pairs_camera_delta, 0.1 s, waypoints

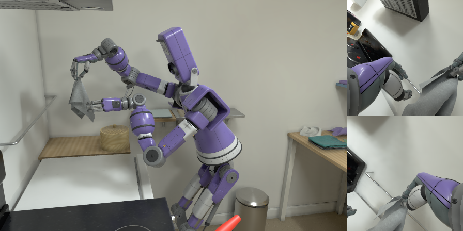R -467 -183 1382, -35 93 11, -82 -25 -51, 0, tips 14 39 124, 20 51 126, 9 51 127, -12 46 119. L -390 -53 1363, -95 9 29, 28 -11 95, 37, tips 15 -23 124, 21 -73 125, 4 -78 125, -12 -75 122. Base. Camera 724, 2 -96 -29

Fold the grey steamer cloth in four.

R: position x=+0 y=+0 z=+0 rotation rx=+0.0 ry=-0.1 rz=+0.0 thumb thumb_x=+5 thumb_y=+32 thumb_z=-16 index index_x=-1 index_y=-20 index_z=-10 middle middle_x=-4 middle_y=-12 middle_z=-7 ring ring_x=+0 ring_y=+0 ring_z=+0 | L: position x=-4 y=-12 z=+7 rotation rx=+1.8 ry=-3.4 rz=+0.2 grip=-1 thumb thumb_x=+0 thumb_y=+2 thumb_z=+0 index index_x=+0 index_y=+1 index_z=+0 middle middle_x=+0 middle_y=+3 middle_z=+0 ring ring_x=+0 ring_y=+1 ring_z=+0 | base forward=-1 left=+0 turn_left=+0.0
